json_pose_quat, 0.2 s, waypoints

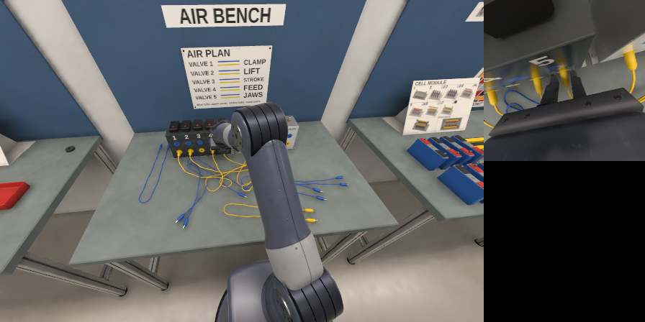R 681 163 57, 50 0 -87, 0 -100 -1, 26. Base. Camera 21 145 657, 69 -8 -72, -11 -99 0
{"arm": {"position": [0.681, 0.163, 0.057], "rotation": [0.003, -0.966, 0.002, -0.257], "gripper": 0.026}, "base": [0.000, 0.000, 0.000]}

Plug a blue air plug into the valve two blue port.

{"arm": {"position": [0.679, 0.163, 0.059], "rotation": [0.003, -0.966, 0.001, -0.258]}, "base": [0.000, 0.000, -0.001]}
